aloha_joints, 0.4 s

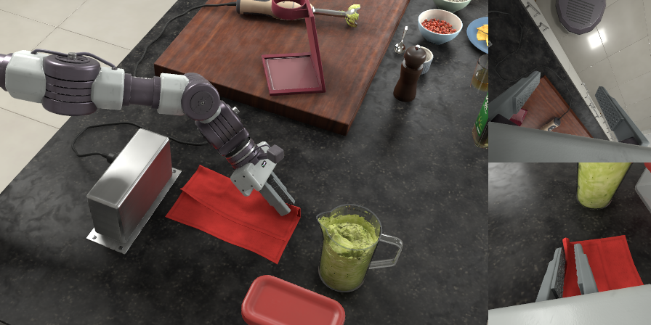R joints 93 41 -120 37 -45 -16 -49, 714 -640 21, 45 -59 -67, -68 -71 17, 18. L joints 159 -4 -133 88 -40 70 -172, 447 -14 317, 0 0 -100, 0 100 0, 104. Torso joints 692. Camera 325 -1323 1025, 26 62 -74, 93 -36 2
[2.767, -0.072, -2.328, 1.536, -0.690, 1.215, -3.007, 1.00, 1.622, 0.708, -2.099, 0.648, -0.789, -0.276, -0.859, 0.18, 0.692]

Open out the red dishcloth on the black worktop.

[2.768, -0.071, -2.327, 1.537, -0.690, 1.215, -3.007, 1.00, 1.712, 0.721, -2.070, 0.695, -0.913, -0.251, -0.856, 0.27, 0.692]
